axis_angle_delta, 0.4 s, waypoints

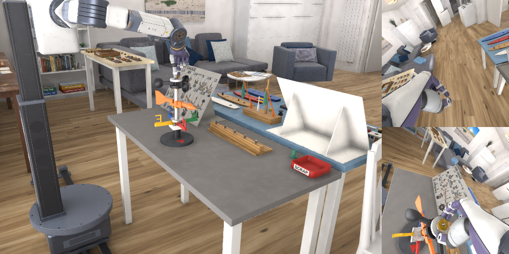R 441 -469 316, 0 0 -100, 59 81 0, 38, tips 15 20 124, 23 73 126, 6 73 125, -10 40 66, -21 39 60. L 418 402 513, 5 -13 -99, -94 -35 0, 0, tips 15 -38 125, 16 -56 126, 6 -44 74, -10 -40 66, -22 -39 59. Base. Camera -224 -1683 598, 49 80 -36, 85 -52 0

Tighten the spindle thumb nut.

right position: 0.0 0.0 0.0; rotation: 0.01 -0.01 1.00 7.9; gripper: 3.8; thumb: 0.0 0.0 0.0; middle: 0.0 0.0 0.0; ring: 0.0 0.0 0.0; little: 0.1 0.0 -0.1
left position: 0.1 0.0 0.0; gripper: 0.0; thumb: -0.1 0.0 0.0; index: 0.0 0.0 0.0; middle: 0.0 0.0 0.0; ring: 0.0 0.0 -0.1; little: 0.0 0.0 0.0
base: 0.0 0.0 0.0
